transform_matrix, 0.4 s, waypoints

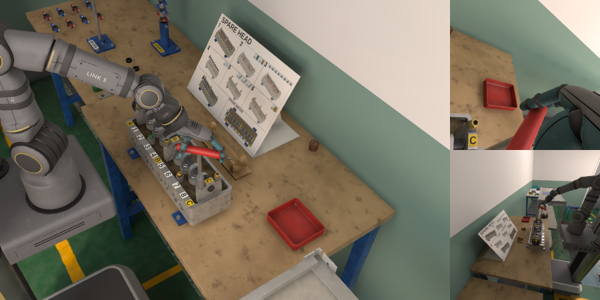R 383 -186 267, 1 0 -100, 73 -68 0, 81, tips -3 -8 101, 23 83 106, 3 92 105. Base. Camera -18 -880 1101, 39 58 -72, 84 -55 2
matrix: 0.680 0.733 0.008 0.383 0.733 -0.681 0.001 -0.186 0.006 0.005 -1.000 0.267; gripper: 0.081; thumb: -0.003 -0.008 0.101; index: 0.023 0.083 0.106; middle: 0.003 0.092 0.105
base: 0.000 0.000 0.000

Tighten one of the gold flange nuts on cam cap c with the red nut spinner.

matrix: 0.536 0.845 0.000 0.382 0.844 -0.536 0.007 -0.185 0.006 -0.004 -1.000 0.268; gripper: 0.072; thumb: 0.012 0.002 0.106; index: 0.018 0.079 0.107; middle: 0.003 0.085 0.106
